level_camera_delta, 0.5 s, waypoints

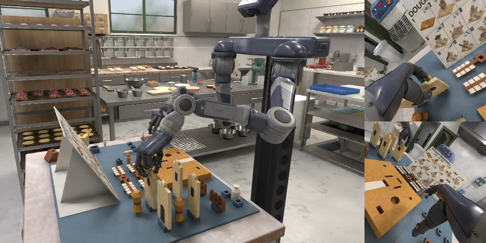R -100 426 1249, -19 95 -25, -57 -31 -76, 96, tips 15 -12 123, 23 106 124, 6 106 125, -10 40 66, -21 39 60. L -98 404 803, 0 100 0, 88 0 47, 22, tips 15 -28 124, 24 -65 125, 6 -65 125, -10 -41 66, -21 -39 60. Base. Camera 1448, 0 28 96, 100 -1 0

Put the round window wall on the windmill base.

R500500500t500500500i500500500r500500500l500500500 L500512501500500500494t500495500i500503501m500504500r500500500l500500500 B500500500
